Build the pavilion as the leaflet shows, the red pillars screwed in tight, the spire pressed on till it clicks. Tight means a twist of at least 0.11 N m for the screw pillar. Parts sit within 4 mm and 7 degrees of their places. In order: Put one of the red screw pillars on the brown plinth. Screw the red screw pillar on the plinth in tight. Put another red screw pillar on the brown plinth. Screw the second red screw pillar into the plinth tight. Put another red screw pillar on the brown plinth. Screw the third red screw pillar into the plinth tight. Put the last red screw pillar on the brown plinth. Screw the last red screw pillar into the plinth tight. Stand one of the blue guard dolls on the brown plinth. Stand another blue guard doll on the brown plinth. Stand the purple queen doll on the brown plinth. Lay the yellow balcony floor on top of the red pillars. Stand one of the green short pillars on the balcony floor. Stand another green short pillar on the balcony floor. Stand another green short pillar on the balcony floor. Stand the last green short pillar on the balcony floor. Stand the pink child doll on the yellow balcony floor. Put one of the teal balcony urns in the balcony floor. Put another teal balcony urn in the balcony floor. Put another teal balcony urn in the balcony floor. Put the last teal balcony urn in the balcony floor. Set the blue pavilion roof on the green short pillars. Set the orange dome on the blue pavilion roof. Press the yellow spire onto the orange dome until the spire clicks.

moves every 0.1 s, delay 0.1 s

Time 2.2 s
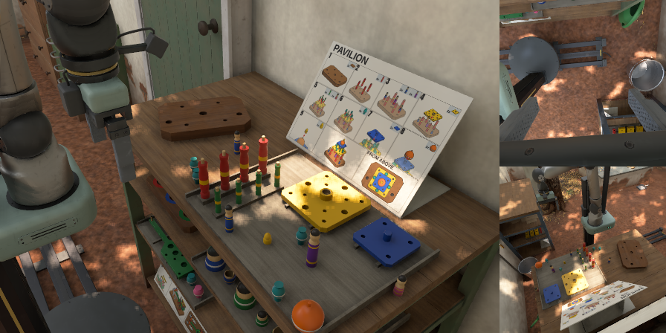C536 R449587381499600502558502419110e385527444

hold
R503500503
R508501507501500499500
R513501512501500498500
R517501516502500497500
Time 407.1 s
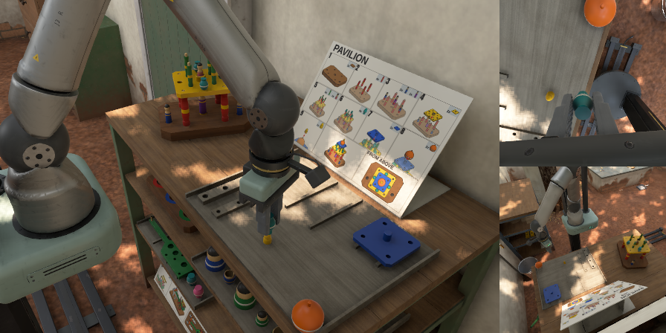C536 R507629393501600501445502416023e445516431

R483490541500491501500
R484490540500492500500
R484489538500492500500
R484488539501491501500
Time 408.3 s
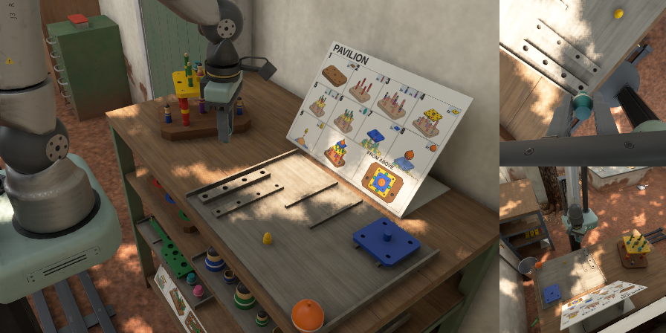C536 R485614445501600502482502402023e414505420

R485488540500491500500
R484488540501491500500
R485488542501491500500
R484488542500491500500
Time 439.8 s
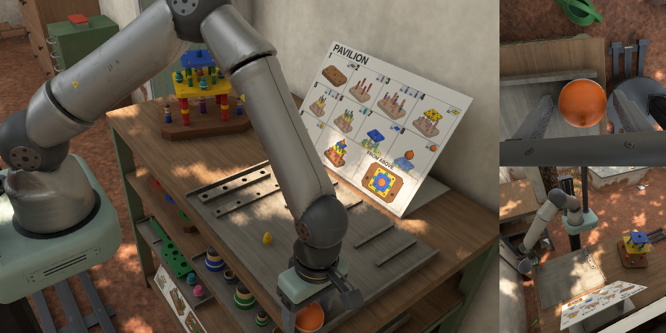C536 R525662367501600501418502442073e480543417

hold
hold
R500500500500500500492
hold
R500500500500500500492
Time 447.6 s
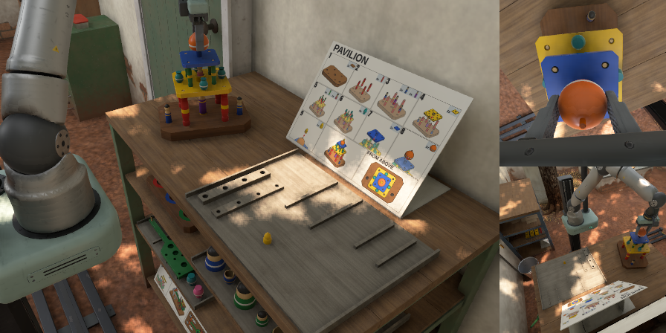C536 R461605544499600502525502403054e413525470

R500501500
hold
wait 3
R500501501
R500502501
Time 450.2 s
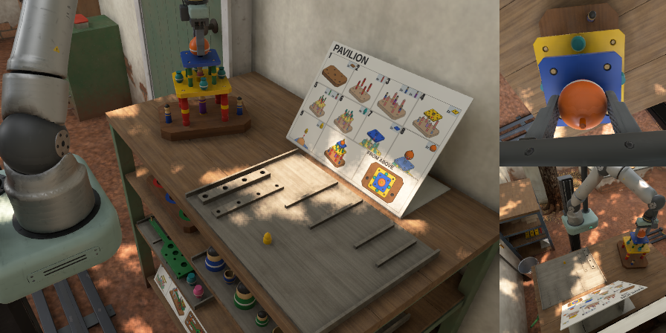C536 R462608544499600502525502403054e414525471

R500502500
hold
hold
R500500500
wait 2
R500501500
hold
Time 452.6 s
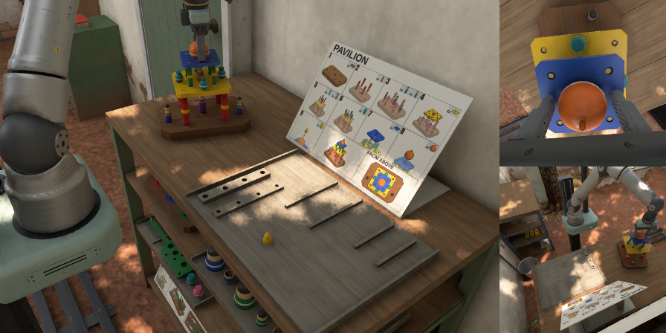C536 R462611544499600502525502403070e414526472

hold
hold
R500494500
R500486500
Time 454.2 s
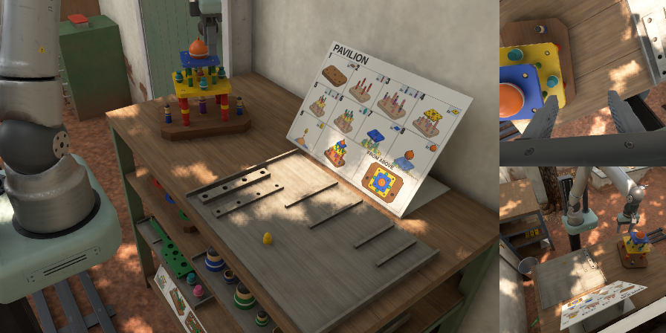C536 R473596511500600502525502403060e415513449

R514505458
R514508460
R513512461
R512515461499500500497
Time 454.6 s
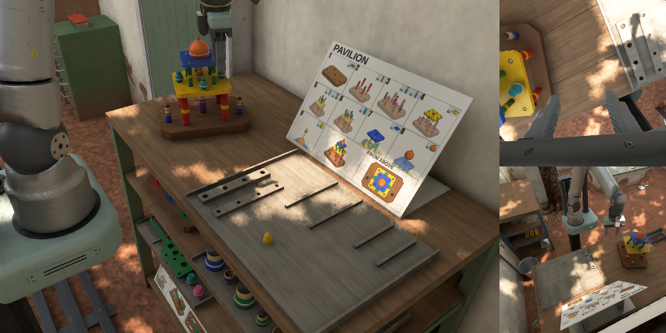C536 R480599493499600502525502403055e416509439

R512515461
R512516462
R513517462
R514517462500500500496e504500498
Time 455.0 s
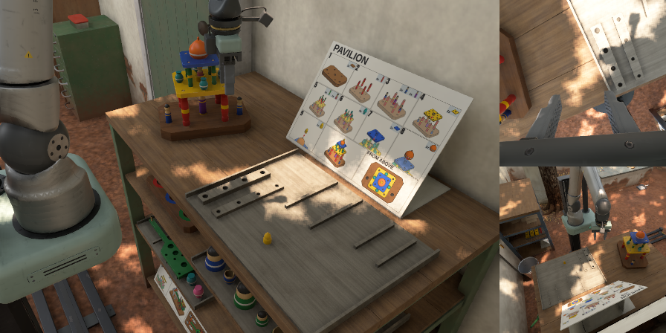C536 R486606476499600502525502403052e417508434

R514517461
R514516461
R514516461
R513517462500500500497
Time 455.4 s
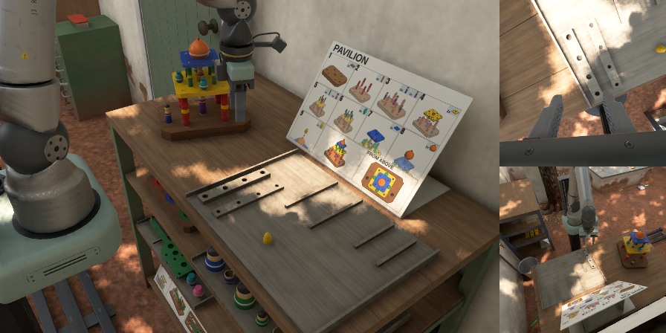C536 R492613459499600502525502403048e419508433

R513516462500500500507
R515515462
R515516461
R514517460499500499497
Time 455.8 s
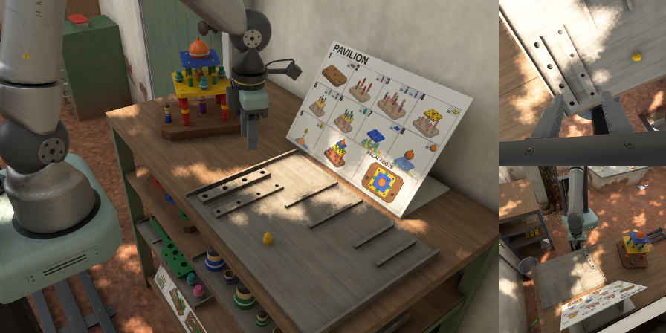C536 R499620443499600502525502403045e425509433

R513517460
R512518461500500500500
R512520462
R510522465500500500497
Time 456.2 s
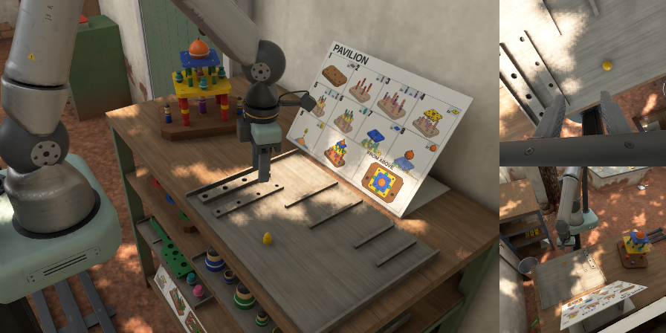C536 R505629425499600502525502403042e434512434

R507529475e527513504
R504536485
R503536493
R501531497
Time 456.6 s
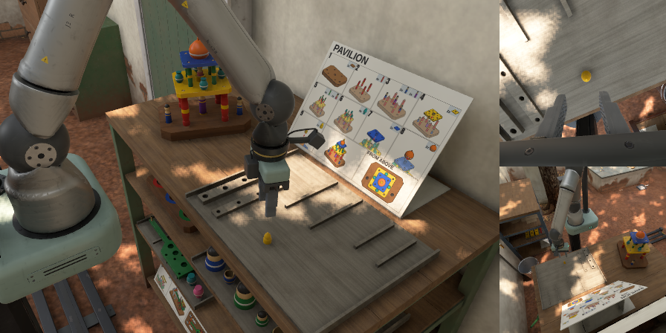C536 R508642416499600502525502403039e447518435

R500524499
R500516500
R500508499
hold
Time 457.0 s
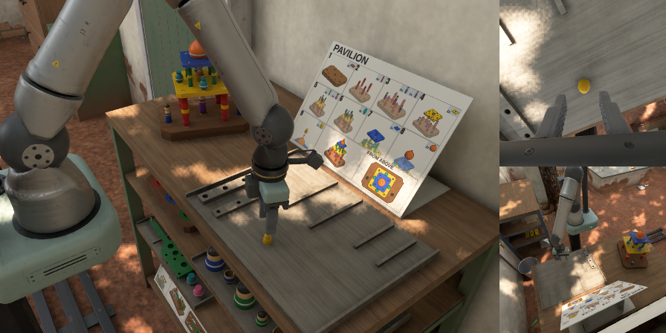C536 R508652415499600502525502403039e455523436

hold
hold
R500502501500500500503
R500504501500500500497
R500508500
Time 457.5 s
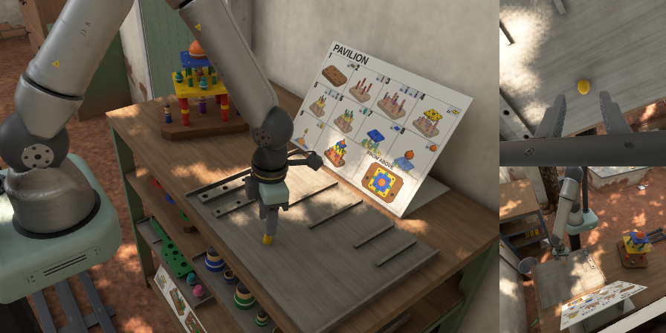C536 R508652415499600502525502403042e455523435

R500511500
R501514499
R502515498
R501514497
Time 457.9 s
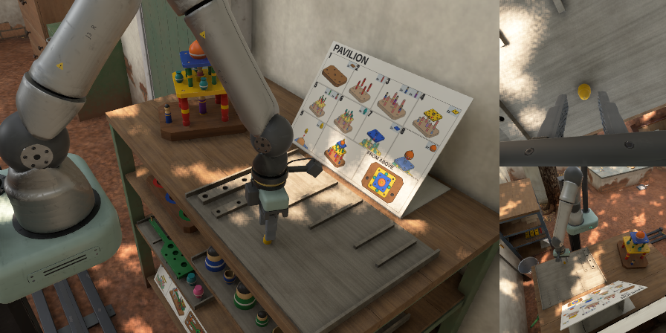C536 R508657415499600502525502403036e459526435

R499511498500500500503
R499508499
R499506500500500499496
hold
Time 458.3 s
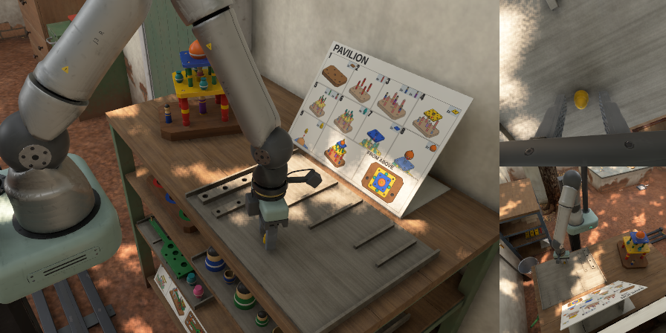C536 R508662414499600502525502403039e462528435

hold
hold
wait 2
R500500500500500500495
R501501501
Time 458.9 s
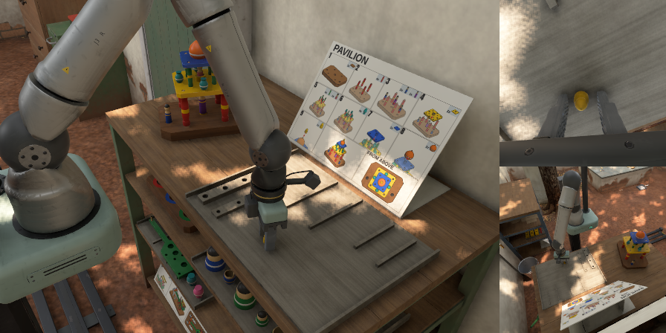C536 R508663414500600502525502403034e463528434

hold
hold
R500500500500500500496
hold
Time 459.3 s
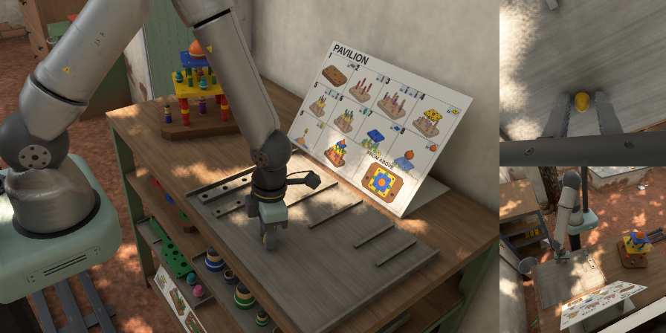C536 R508663414500600502525502403026e463529435

R500500501
hold
hold
hold
R500500500500500500474
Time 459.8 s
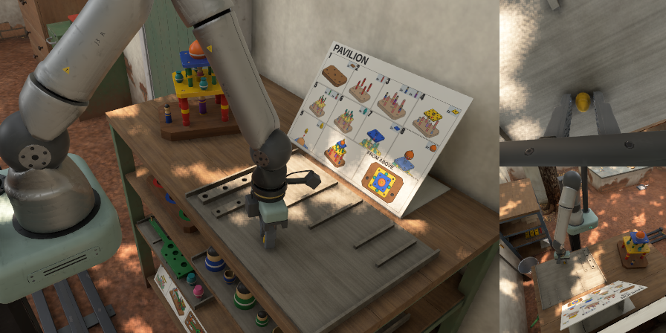C536 R509663415500600502525502403026e463529435

hold
hold
hold
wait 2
R500495500
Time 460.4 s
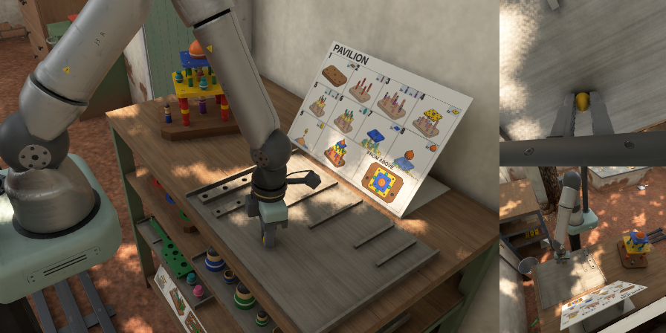C536 R509663415500600502525502403017e463529435

R500488500
R500479501
R500471502
R500464501
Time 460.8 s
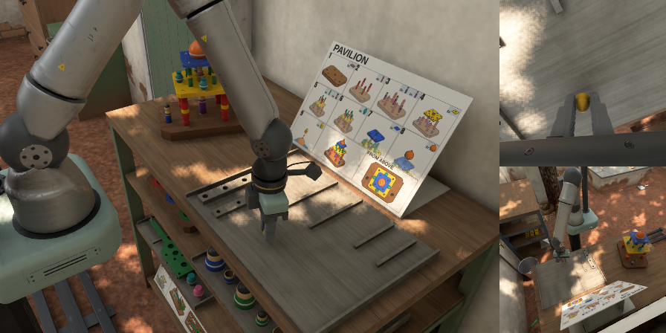C536 R509656415500600502525502403017e459526435

R501460500e474484502
R500458501
R498459506
R494464516
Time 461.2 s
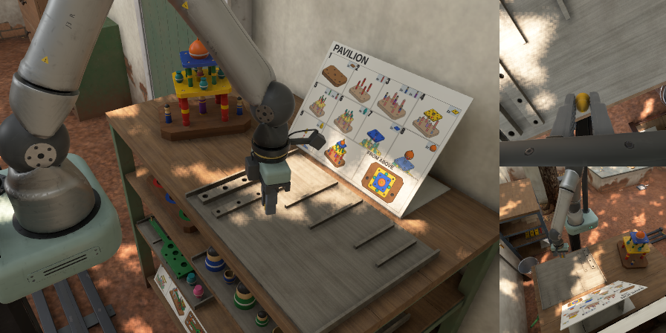C536 R508638416500600502525502403017e447518435

R491471527
R488477535
R486480538
R485480539
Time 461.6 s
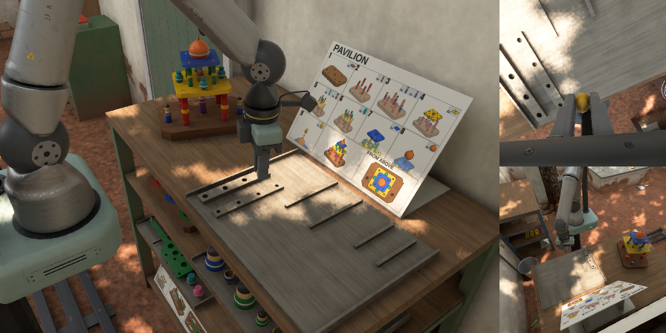C536 R504626428500600502525501403017e434512434

R486479538500500501500
R487478536
R488478535
R487479535
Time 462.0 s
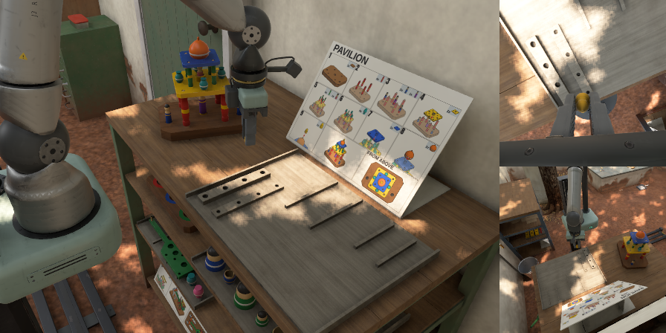C536 R497616444500600501525501403017e424509431

R488480537
R489480537
R489481536
R488480534
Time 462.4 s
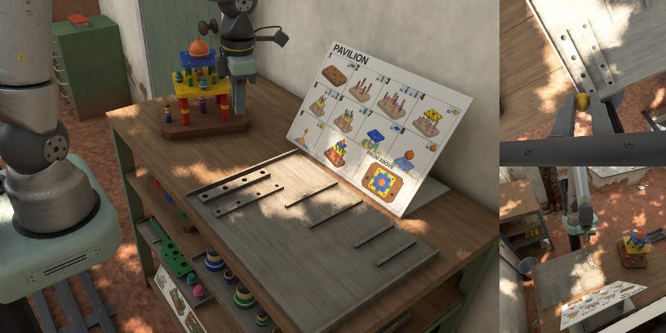C536 R492607460500600501525501403017e418507429

R486480535
R487480536
R489481538
R490481538
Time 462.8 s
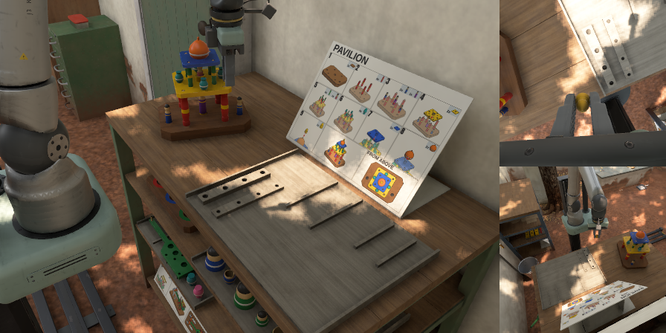C536 R486598476500600501525501403017e416507429

R489481538
R489479536
R489478536e496503514
R488483537
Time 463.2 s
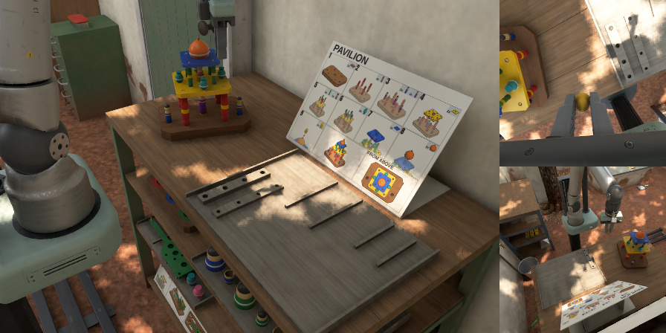C536 R481589492500600501525501403017e415508434

R486489540
R486495541
R486498542
R487500542
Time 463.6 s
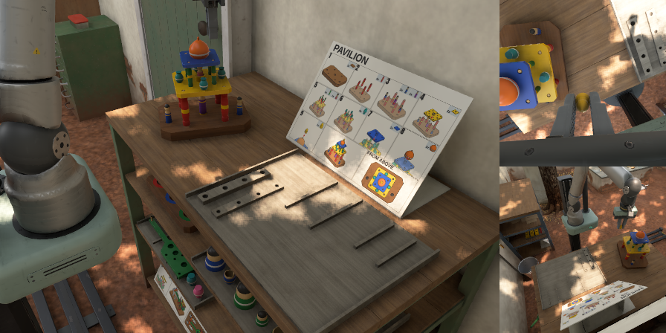C536 R474585509499600501525501403017e414510443

R486501541
R486502541
R485501541
R484500541
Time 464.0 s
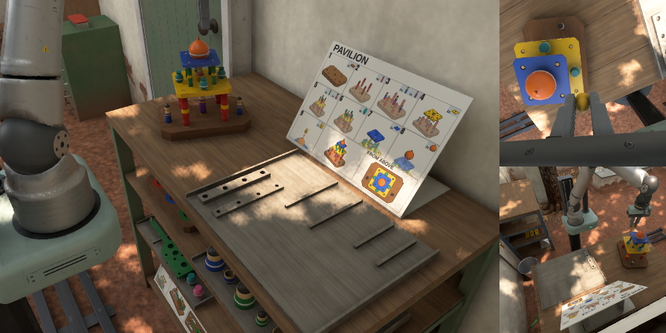C536 R468585527499600501525501403017e414515454

R484499539
R488505531
R493511521e497511517
R497513511
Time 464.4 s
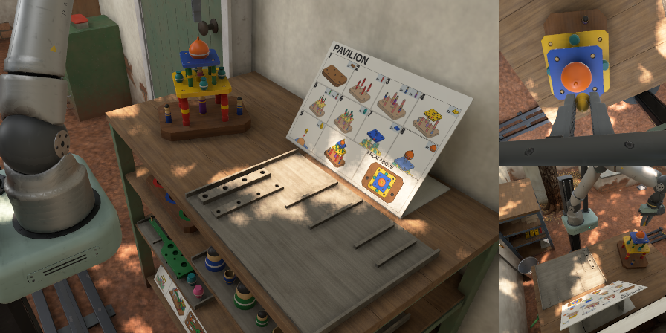C536 R461587542499600501525501403017e414521465

R499512505
R500508501
hold
hold
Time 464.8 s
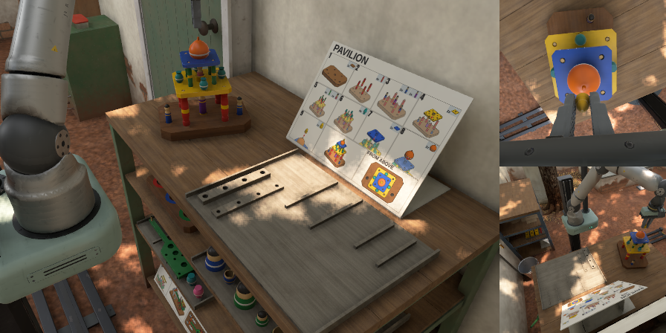C536 R461591544499600501525502403017e414523468

hold
R501502499
R500503498
R500504499
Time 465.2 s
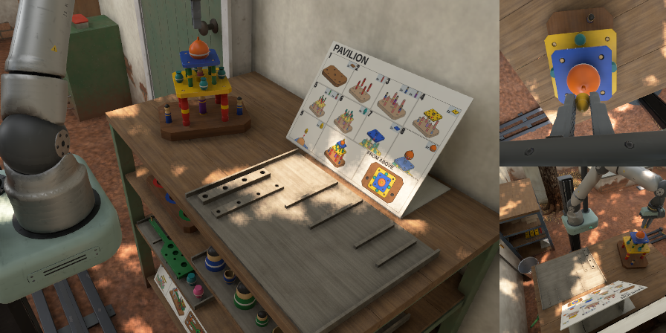C536 R461591544499600501525502403017e414523468

R500505500
R500507499
R500508498
R500507499
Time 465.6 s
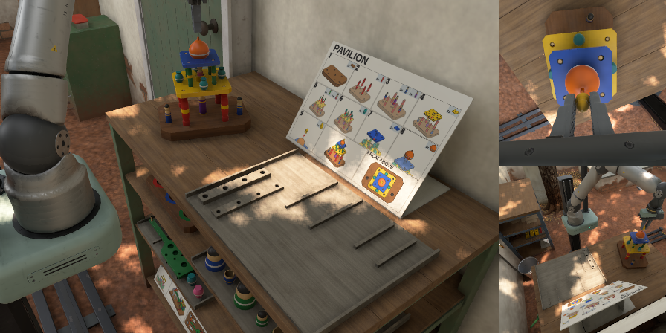C536 R461594544499600501525502403017e413523468

R501506500
R501505500
hold
R500501500
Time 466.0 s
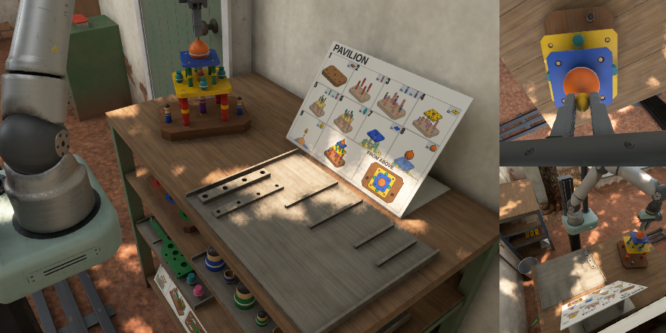C536 R461596544499600501525502403017e414523468

hold
hold
hold
R500501500
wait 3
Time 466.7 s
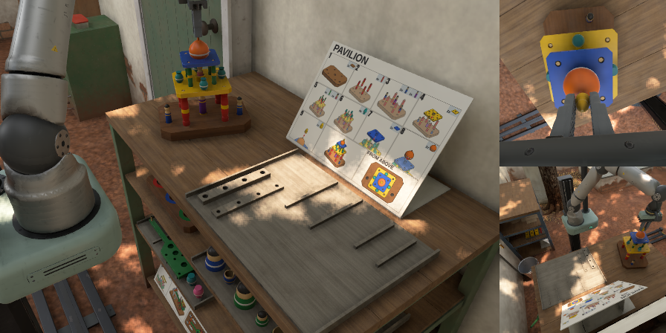C536 R461597544499600502525502403017e414523468

R500500501
hold
R500501501
hold
hold
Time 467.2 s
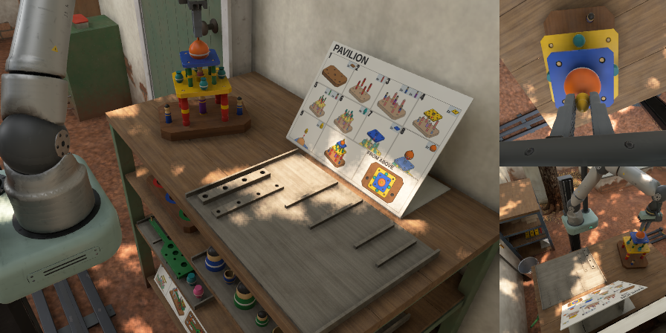C536 R461597544499600501525502403017e414524469

hold
R500501499
hold
R500501500
R500501500
R500502500
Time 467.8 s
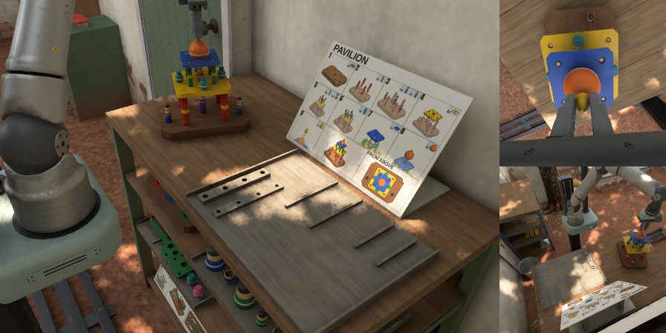C536 R461597544499600502525502403017e414524469

hold
hold
R500501500
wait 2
R500501500
R500502500
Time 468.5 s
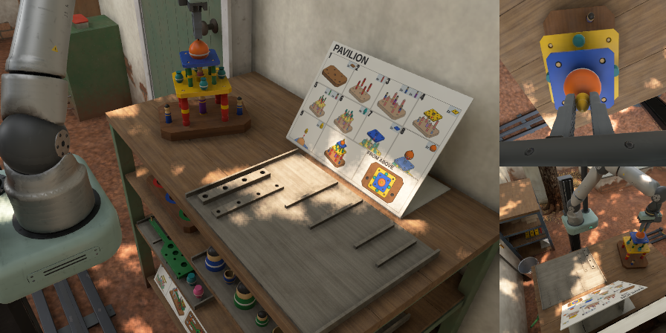C536 R461598544499600502525502403017e414524469

hold
hold
R500501500
hold
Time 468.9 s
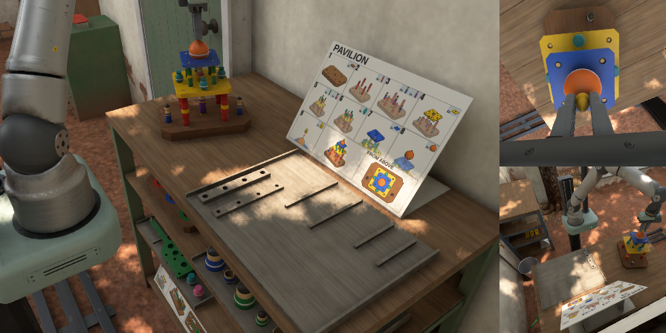C536 R461598544499600501525502403017e414524469

R499501500
hold
R500500500
hold
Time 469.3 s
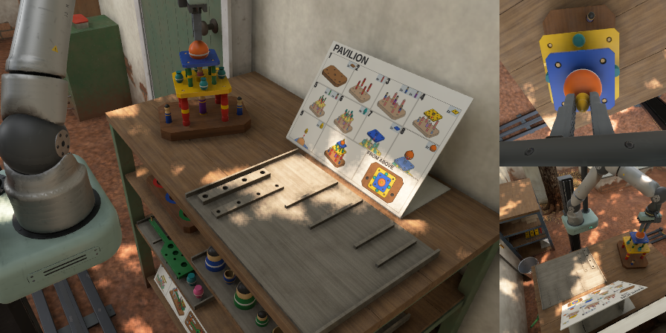C536 R461599544499600502525502403017e414524469

hold
hold
R500501500
hold
R500502500
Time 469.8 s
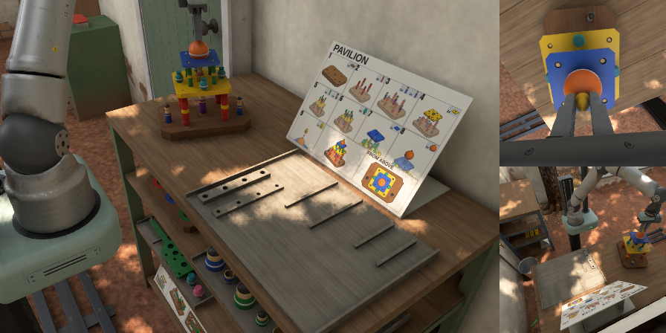C536 R461599544499600502525502403017e414524469

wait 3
R500501500
hold
R501502500
R501502501
R500502501
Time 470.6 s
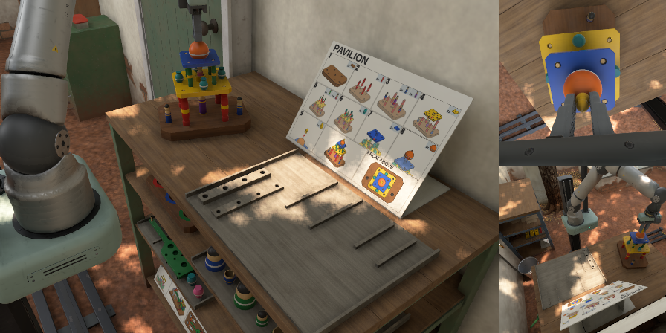C536 R461600544499600502525502403017e414524469

hold
hold
hold
R500502500
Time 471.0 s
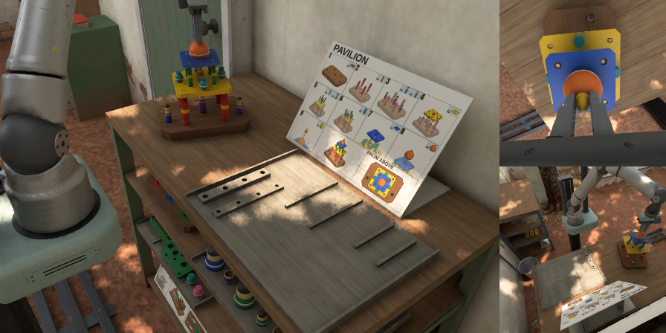C536 R461600544499600502525502403017e414524469

R500503500
R500504500
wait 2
R500505501
hold
R500506500
R500507500
hold
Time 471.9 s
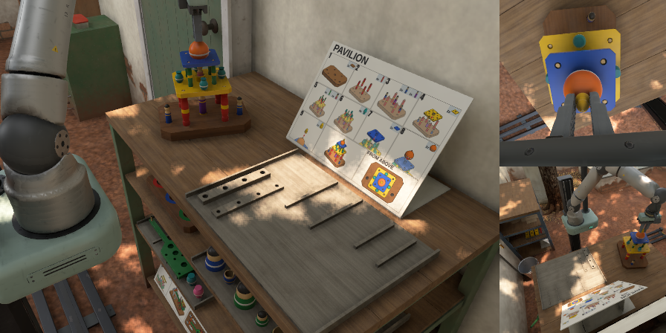C536 R461600544500600502525502403017e414524469

hold
hold
hold
R499507500
hold
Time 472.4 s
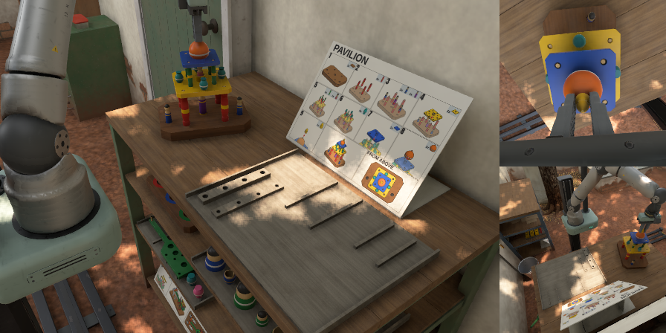C536 R461600544500600502525502403017e414524469

R500507500
hold
hold
R500505500
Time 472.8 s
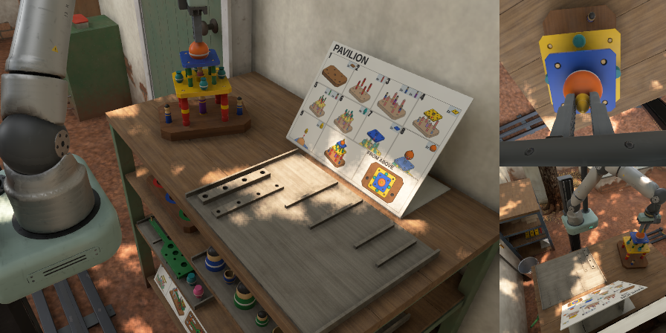C536 R461600544500600502525502403017e414524469

R500503500
R500502500
hold
R500501500
R500500500
R500499500
R500498500
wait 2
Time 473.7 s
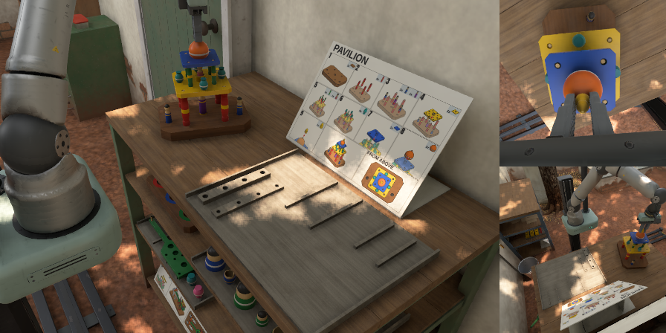C536 R461600544499600501525502403017e414524469

hold
R500501500
R500502500
R500502500
R500502500
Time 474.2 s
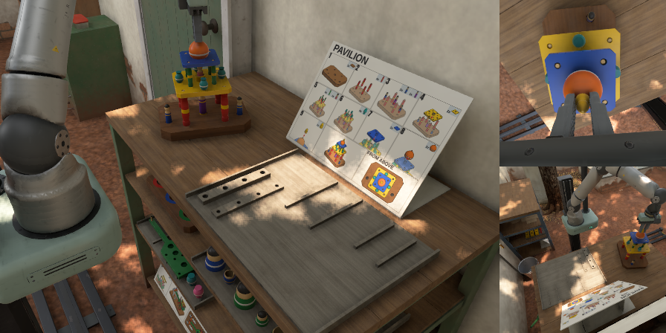C536 R461600544499600502525502403017e414524469

R500502500
R500503501
hold
hold
R500503500500500500523
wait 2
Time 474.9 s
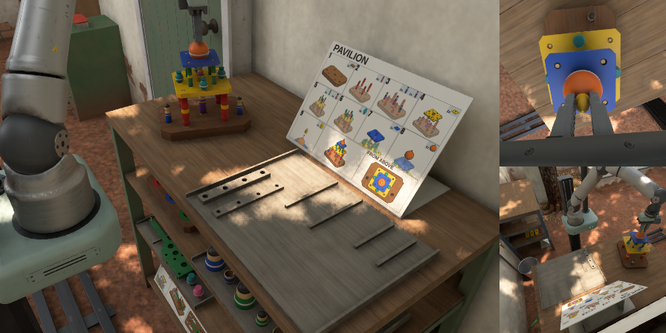C536 R461600544500600502525502403018e414524469

hold
hold
hold
R500495500500500500505
R500489500500500500516
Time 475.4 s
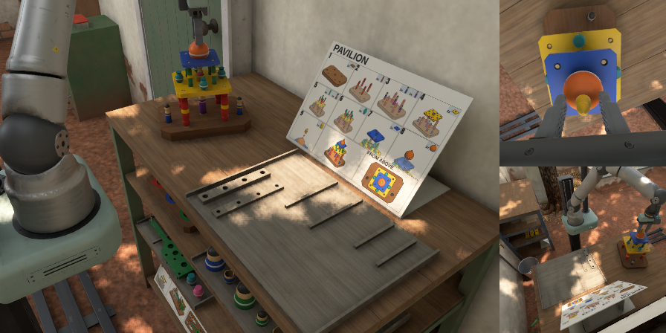C536 R461601544499600502525502403040e414524469

R500481500
R498475500500500500518
R494468498
R487465495500500500519
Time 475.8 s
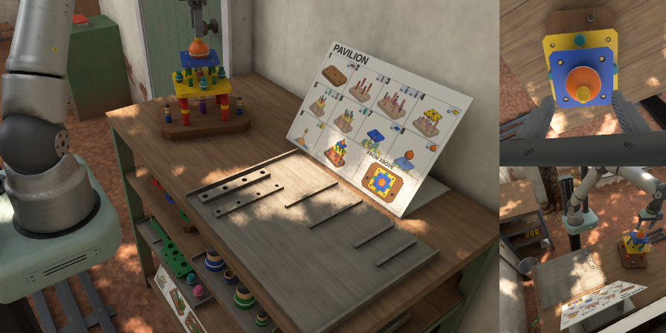C536 R461593544500600502525502403074e414523468

R479470491
R472478489500500500511
R472485489
R476490491500500500506
